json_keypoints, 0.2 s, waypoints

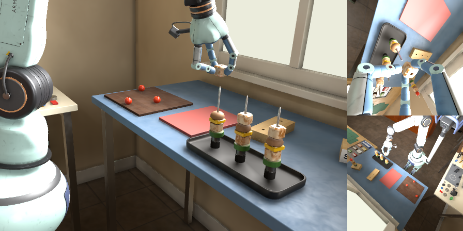R 423 -131 229, 38 7 -92, 91 15 38, 26, tips 0 -16 133, 21 12 147, -20 12 148. Base. Camera -32 -816 405, 41 84 -35, 90 -43 3
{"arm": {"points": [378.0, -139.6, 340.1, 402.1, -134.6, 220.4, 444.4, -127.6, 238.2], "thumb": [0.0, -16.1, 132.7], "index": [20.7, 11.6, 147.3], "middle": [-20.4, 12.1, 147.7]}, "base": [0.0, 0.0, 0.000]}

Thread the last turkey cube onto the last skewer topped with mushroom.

{"arm": {"points": [375.3, -144.1, 337.3, 405.8, -138.6, 220.3, 434.6, -133.8, 232.3], "thumb": [0.0, -16.5, 132.3], "index": [13.9, 11.3, 145.3], "middle": [-12.8, 11.2, 145.5]}}
